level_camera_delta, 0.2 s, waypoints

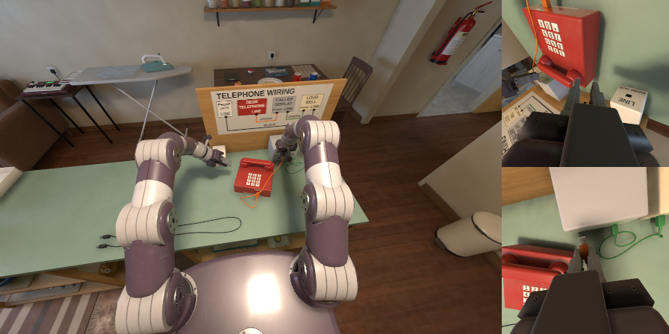R 168 653 642, -4 94 34, 99 0 13, 14. L -120 648 567, 61 76 24, -78 52 34, 22. Base. Camera 777, 0 77 64, 100 0 0

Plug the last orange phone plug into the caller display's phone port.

R500500499500500500486 L434512494509508513500
